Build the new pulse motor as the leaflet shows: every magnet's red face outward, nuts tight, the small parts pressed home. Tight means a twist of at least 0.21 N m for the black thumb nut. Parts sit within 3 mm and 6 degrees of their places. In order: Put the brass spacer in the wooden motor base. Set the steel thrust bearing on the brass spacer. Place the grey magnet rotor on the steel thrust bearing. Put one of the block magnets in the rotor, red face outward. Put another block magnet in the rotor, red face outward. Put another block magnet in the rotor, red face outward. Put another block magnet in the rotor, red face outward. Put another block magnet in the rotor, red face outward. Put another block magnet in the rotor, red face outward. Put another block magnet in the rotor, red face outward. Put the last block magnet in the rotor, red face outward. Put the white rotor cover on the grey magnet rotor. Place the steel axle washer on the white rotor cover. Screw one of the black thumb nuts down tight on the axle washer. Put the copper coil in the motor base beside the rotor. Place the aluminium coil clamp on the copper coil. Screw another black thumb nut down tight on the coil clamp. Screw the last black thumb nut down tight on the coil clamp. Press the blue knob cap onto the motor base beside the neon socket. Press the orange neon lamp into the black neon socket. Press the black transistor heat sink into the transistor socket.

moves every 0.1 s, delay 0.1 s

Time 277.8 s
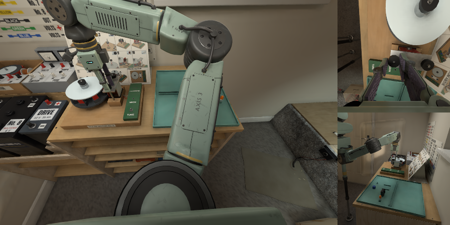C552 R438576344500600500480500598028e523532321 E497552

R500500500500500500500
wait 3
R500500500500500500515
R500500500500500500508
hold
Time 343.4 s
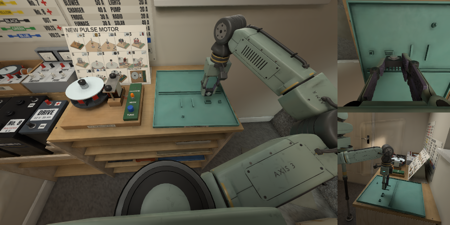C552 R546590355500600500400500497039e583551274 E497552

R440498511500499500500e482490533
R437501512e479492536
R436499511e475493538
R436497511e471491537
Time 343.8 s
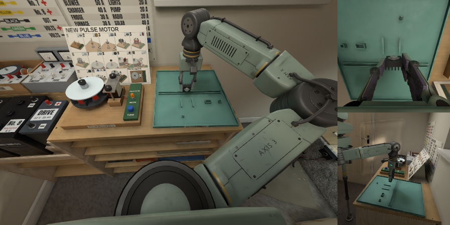C552 R519589360500600500400500496039e574546288 E497552

R435497511e467491537
R437499510500499500500e465493536
R436499509e462494535
R437500509e459495533
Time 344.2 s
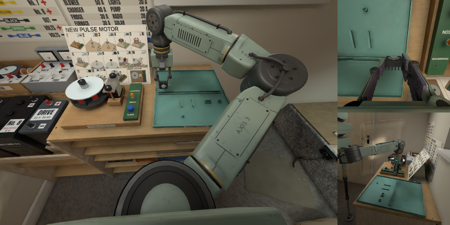C552 R491588364501600499400501495039e560542304 E497552

R442499509e460497528
R446498508501499501500e461497524
R457499506e468498518
R467502505e476501513
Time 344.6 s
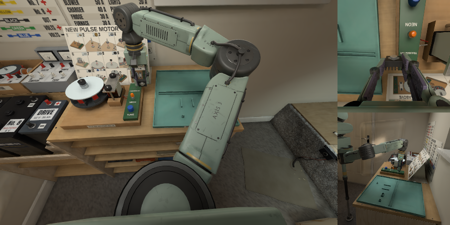C552 R466587367501600499400501494039e542540317 E497552

R479505505e484503509
R489506504e492503505
R494505502
R496503501
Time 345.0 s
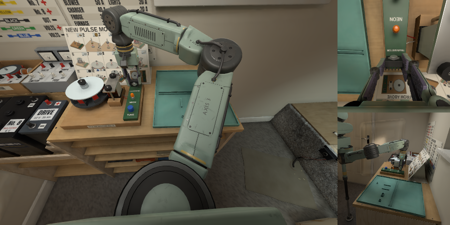C552 R457589369500600500400500494039e534541322 E497552

hold
hold
R501500500
hold
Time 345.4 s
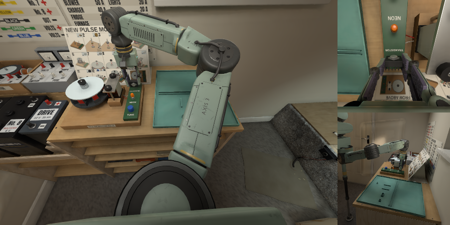C552 R457590369500600500400500494039e533541322 E497552

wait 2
R499500501
R498499502
hold
R500500501
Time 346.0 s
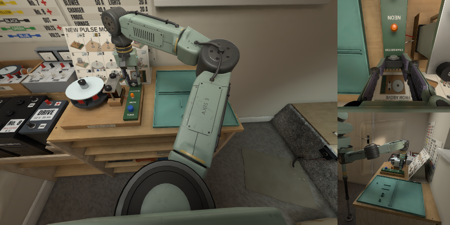C552 R456590370500600500400500494039e532541323 E497552

R501503500
R501505500
R500504500
hold
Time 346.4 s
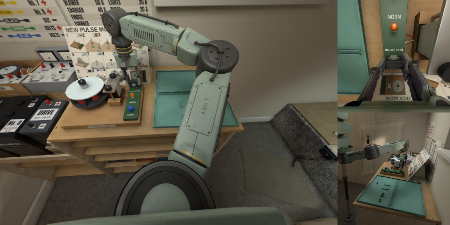C552 R457591370500600500400500494039e533542323 E497552

hold
hold
R500502500
R500504500
R501505500
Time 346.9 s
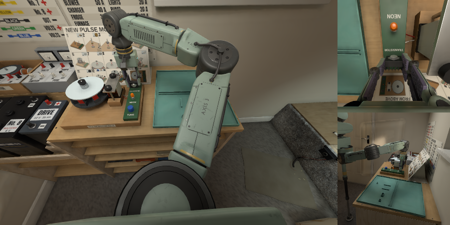C552 R456592370500600500400500494039e533542323 E497552

R500505500
R500505500
R500504500
hold
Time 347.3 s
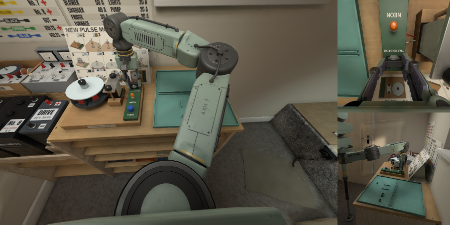C552 R456594370500600500400500494039e533543323 E497552

hold
hold
hold
hold
R501501500
R501500500
hold
hold
hold
hold
hold
R501499501
R501498501
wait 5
R500500500
hold
hold
hold
R500500500500500500515
R500500500500500500513
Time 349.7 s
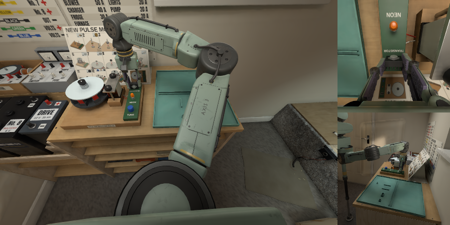C552 R456594370500600500400500494039e533543323 E497552

hold
hold
hold
hold
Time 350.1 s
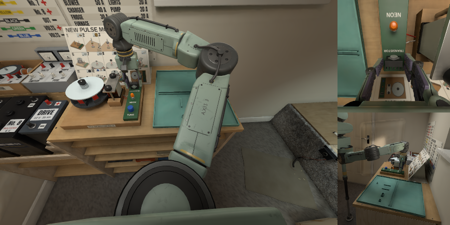C552 R456594370500600500400500494052e533543323 E497552

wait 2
R500491500
R500481500
R500467500
R503457499e494480494
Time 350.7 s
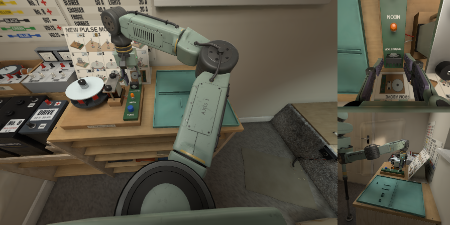C552 R456588370500600500400500494052e532542323 E497552

R511450492e501475488
R520452481e512476482
R531458471
R538467465
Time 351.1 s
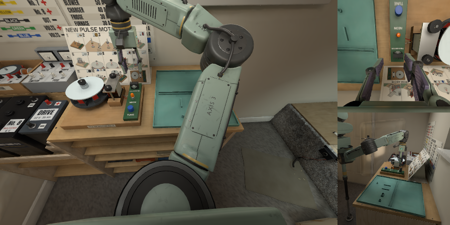C552 R463567364500600500400500494052e534532318 E497552

R537473466
R532477471
R522484479e517492481
R514490487
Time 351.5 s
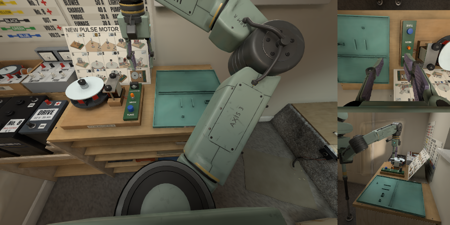C552 R477556351499600501400499494052e548528306 E497552

R506496494
hold
R500500500
hold
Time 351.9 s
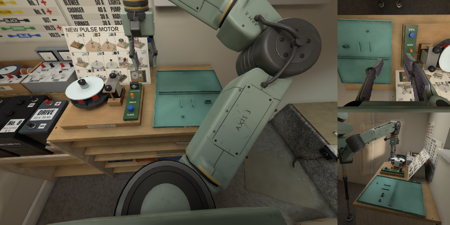C552 R480554349500600500400500494052e551526303 E497552

hold
hold
hold
hold
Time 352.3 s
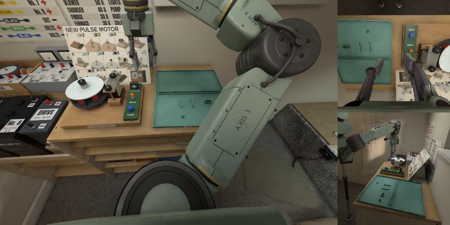C552 R480554349500600500400500494052e550526303 E497552

hold
hold
hold
hold
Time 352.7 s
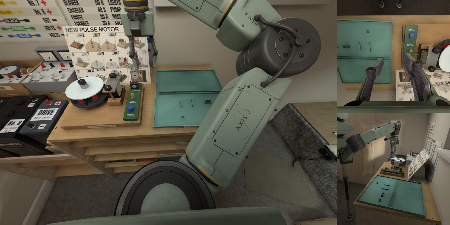C552 R480554349500600500400500494052e550526303 E497552

done
